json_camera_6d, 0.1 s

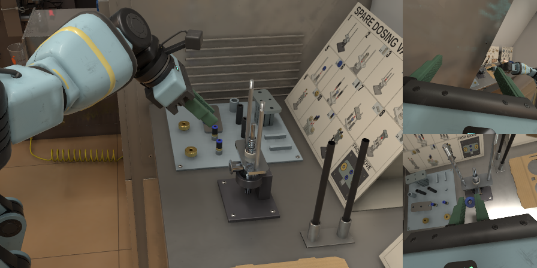R 11 -34 864, 65 55 52, 18 56 -81, 20. L -340 -619 1073, 90 35 -25, -40 46 -80, 110. Base. Camera 646, 2 -83 -56
{"right": {"position": [0.011, -0.034, 0.864], "rotation": [0.741, -0.618, -0.263, 0.177, 0.558, -0.811], "gripper": 0.020}, "left": {"position": [-0.340, -0.619, 1.073], "rotation": [0.168, -0.817, -0.551, -0.398, 0.456, -0.796], "gripper": 0.110}, "base": [0.000, 0.000, 0.000]}

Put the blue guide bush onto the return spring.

{"right": {"position": [0.035, -0.037, 0.846], "rotation": [0.742, -0.610, -0.278, 0.155, 0.559, -0.814], "gripper": 0.000}, "left": {"position": [-0.340, -0.619, 1.073], "rotation": [0.169, -0.817, -0.551, -0.397, 0.456, -0.797], "gripper": 0.110}, "base": [0.000, 0.000, 0.000]}
